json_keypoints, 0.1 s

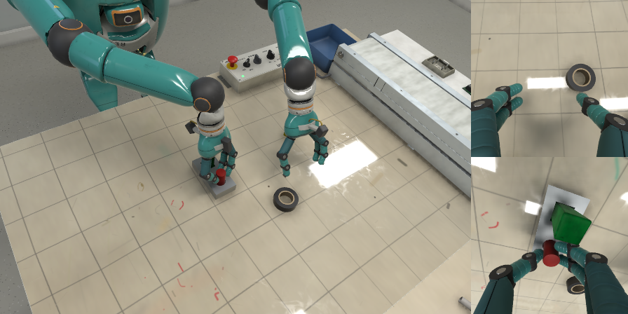R 697 -19 53, 20 7 -98, -34 94 0, 16, tips 0 -17 146, 12 16 147, -12 18 147. L 783 178 65, 45 -4 -89, -9 -100 0, 83, tips 0 51 146, 12 -50 147, -12 -50 146. Camera 1102 -325 774, -47 40 -79, 55 83 10
{"right": {"points": [672.9, -27.2, 170.6, 703.1, -35.6, 53.3, 690.8, -1.4, 53.3], "thumb": [0.0, -16.8, 145.7], "index": [11.5, 15.7, 146.6], "middle": [-11.5, 17.7, 147.0]}, "left": {"points": [729.4, 182.9, 172.3, 778.5, 126.3, 65.3, 787.6, 229.3, 64.9], "thumb": [0.0, 50.8, 145.7], "index": [11.5, -49.6, 146.7], "middle": [-11.5, -49.8, 146.4]}}

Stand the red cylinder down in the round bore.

{"right": {"points": [672.9, -27.1, 167.6, 700.5, -28.6, 50.3, 693.3, -8.4, 50.3], "thumb": [0.0, -8.9, 143.2], "index": [11.5, 9.8, 144.7], "middle": [-11.5, 11.3, 145.1]}, "left": {"points": [729.2, 182.9, 172.5, 778.3, 125.9, 65.5, 787.5, 229.4, 65.0], "thumb": [0.0, 51.0, 145.6], "index": [11.5, -49.9, 146.7], "middle": [-11.5, -49.4, 146.3]}}
